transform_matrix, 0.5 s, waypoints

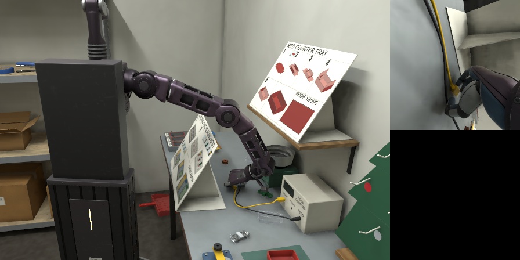R 153 -506 4, 61 8 -79, -14 99 0, 16, tips 14 20 90, 14 59 91, 6 37 62, -8 34 55, -18 33 50. Base. Camera -1031 -401 705, 93 5 -35, 6 -100 1
matrix: -0.780 -0.135 0.612 0.153 -0.108 0.991 0.082 -0.506 -0.617 -0.002 -0.787 0.004; gripper: 0.016; thumb: 0.014 0.020 0.090; index: 0.014 0.059 0.091; middle: 0.006 0.037 0.062; ring: -0.008 0.034 0.055; little: -0.018 0.033 0.050
base: 0.000 0.000 0.000

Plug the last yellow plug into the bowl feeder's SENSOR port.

matrix: -0.780 -0.135 0.611 0.148 -0.108 0.991 0.081 -0.507 -0.617 -0.003 -0.787 0.003; thumb: 0.014 0.019 0.090; middle: 0.006 0.037 0.061; ring: -0.009 0.034 0.055
base: 0.000 0.000 0.001
